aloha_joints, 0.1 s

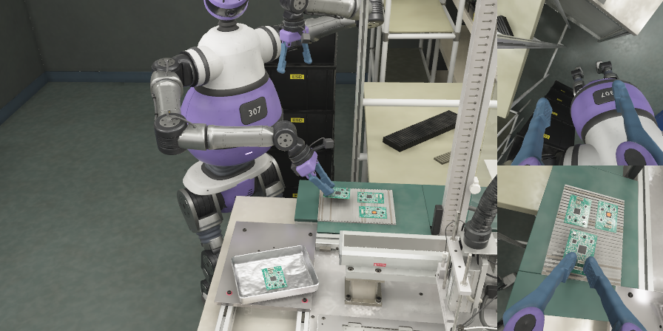R joints 82 31 -86 83 -104 54 12, 643 -89 49, 43 40 -81, 67 -74 0, 14. L joints 112 25 -69 116 -57 106 -81, 298 81 280, 0 0 -100, 0 -100 0, 100. Torso joints 259. Camera 1568 -983 967, -70 47 -54, 59 81 -6
[1.962, 0.442, -1.209, 2.026, -0.998, 1.853, -1.407, 1.00, 1.430, 0.539, -1.501, 1.453, -1.815, 0.936, 0.217, 0.14, 0.259]

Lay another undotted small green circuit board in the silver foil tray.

[1.962, 0.441, -1.210, 2.023, -0.998, 1.854, -1.408, 1.00, 1.477, 0.562, -1.517, 1.452, -1.852, 0.966, 0.351, 0.09, 0.258]
